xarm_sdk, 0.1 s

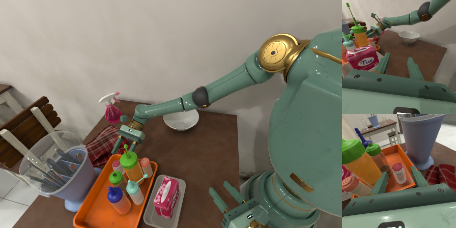R 592 -456 90, 78 52 -35, 55 -83 0, 62. L 356 -115 154, -5 -98 -21, -97 9 -20, 48. Camera 565 0 674, -33 -65 -68, -87 50 -6
right.set_servo_cartesian([591.5, -456.0, 90.5, 179.7, -69.3, 33.8])
right.set_gripper_position(476)
left.set_servo_cartesian([355.6, -114.7, 153.7, -135.6, -73.2, -138.7])
left.set_gripper_position(374)

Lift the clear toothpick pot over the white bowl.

right.set_servo_cartesian([586.4, -455.9, 78.7, 180.4, -65.3, 33.1])
left.set_servo_cartesian([356.0, -114.5, 153.5, -135.6, -73.2, -138.7])
